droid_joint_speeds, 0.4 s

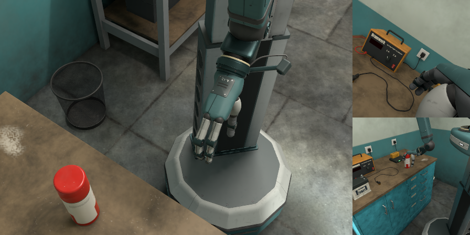R joints 36 63 137 -74 13, 403 -220 216, 33 -6 -94, 66 -70 27, 83, tips 15 -2 125, 21 96 125, 4 96 125. Torso joints 980. Camera 795 -375 861, -59 10 -80, 18 98 0

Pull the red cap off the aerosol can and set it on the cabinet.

[0.37, -0.27, -0.28, 0.73, 0.24, 0.13, 0.000, 0.000, 0.000, 0.000, 0.000, 0.000, 0.000, 0.000, 0.000, 0.000]
